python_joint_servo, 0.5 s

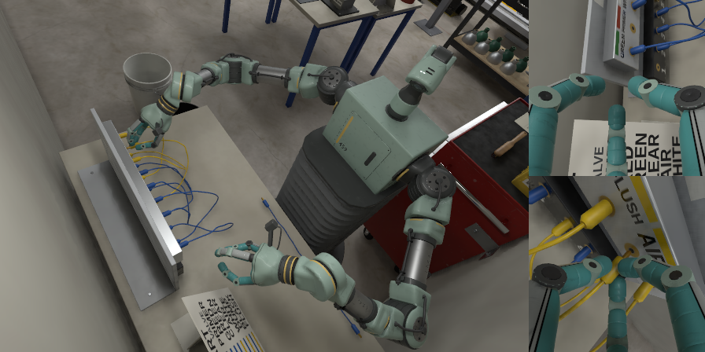R joints 57 56 -42 96 77 -85 113, 649 -400 197, 69 1 -72, 38 -86 34, 10, tips 0 -14 146, 9 5 144, -13 8 147. L joints 68 39 -50 104 93 -68 90, 614 75 295, 52 -69 -50, -85 -41 -32, 26, tips 0 21 147, 18 -10 146, -18 -11 147. Torso joints 361. Base. Camera 787 238 1018, -44 -35 -83, -81 55 20
right.servo_j([0.987, 0.972, -0.729, 1.680, 1.344, -1.484, 1.972])
right.gripper.move(0.010)
right.move_thumb(0.000, -0.014, 0.146)
right.move_index(0.009, 0.005, 0.144)
right.move_middle(-0.013, 0.008, 0.147)
left.servo_j([1.183, 0.681, -0.875, 1.821, 1.626, -1.189, 1.572])
left.gripper.move(0.026)
left.move_thumb(0.000, 0.021, 0.147)
left.move_index(0.018, -0.010, 0.146)
left.move_middle(-0.018, -0.011, 0.147)
torso.move(0.361)
base.move(0.000, 0.000, 0.000)

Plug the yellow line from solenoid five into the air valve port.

right.servo_j([0.991, 0.958, -0.729, 1.654, 1.336, -1.474, 1.954])
right.gripper.move(0.000)
right.move_thumb(0.000, -0.012, 0.145)
right.move_index(0.008, 0.005, 0.144)
right.move_middle(-0.010, 0.005, 0.145)
left.gripper.move(0.027)
left.move_thumb(0.000, 0.022, 0.147)
left.move_index(0.018, -0.011, 0.146)
left.move_middle(-0.019, -0.011, 0.147)
